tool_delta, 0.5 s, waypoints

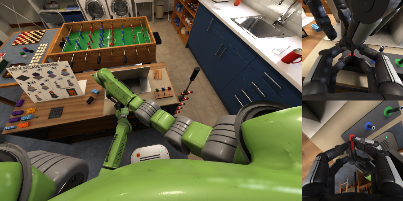R -250 657 374, 0 100 1, 91 1 -41, 14, tips 18 -15 147, 18 15 146, -18 15 147, -18 -15 146. L -241 715 378, -29 34 89, 95 0 31, 4, tips 18 10 146, 18 -10 146, -18 -7 146, -18 5 146. Base. Camera 1545, 0 87 49, 100 0 0

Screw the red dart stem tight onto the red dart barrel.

R511517501500499364501i500500500m500500500r500500500 L500500500500500500496t500495498i500506497m500506497r500494497 B500500500
